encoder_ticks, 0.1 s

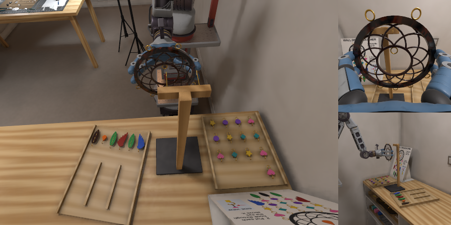R joints 17 22 141 -18 -73 96, 804 -104 1225, 100 0 0, 0 -100 0, 126, tips 18 -88 137, 18 88 137, -18 89 137, -18 -89 136. Torso joints 513. Base. Camera 1146 -105 1551, -56 1 -83, 6 100 -2
2247,2295,3648,1839,1216,3136,126,18,-88,137,18,88,137,-18,89,137,-18,-89,136,513,0,0,2048

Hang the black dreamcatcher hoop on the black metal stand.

2245,2296,3649,1842,1215,3135,126,17,-78,142,18,67,146,-17,72,145,-17,-69,145,513,0,0,2048
